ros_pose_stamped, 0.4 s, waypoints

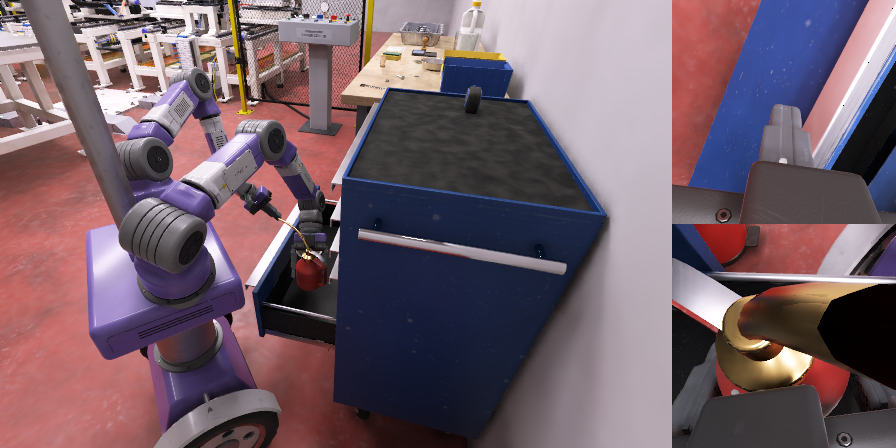R 365 -87 189, -38 -63 -68, -86 51 0, 80. L 409 256 178, 61 -28 -74, 67 -32 67, 0. Camera 32 -766 925, 43 69 -59, 86 -51 2
right_pose: {position: {x: 0.3651, y: -0.0869, z: 0.1889}, orientation: {x: 0.451, y: -0.798, z: 0.197, w: 0.348}}
right_gripper: {position: 0.0799}
left_pose: {position: {x: 0.4088, y: 0.2556, z: 0.1782}, orientation: {x: 0.788, y: 0.502, z: 0.193, w: 0.300}}
left_gripper: {position: 0.0000}

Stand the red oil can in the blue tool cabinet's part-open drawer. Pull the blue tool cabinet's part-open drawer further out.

right_pose: {position: {x: 0.3608, y: -0.1142, z: 0.0915}, orientation: {x: 0.382, y: -0.834, z: 0.167, w: 0.362}}
right_gripper: {position: 0.0703}
left_pose: {position: {x: 0.4088, y: 0.2556, z: 0.1780}, orientation: {x: 0.788, y: 0.502, z: 0.194, w: 0.300}}
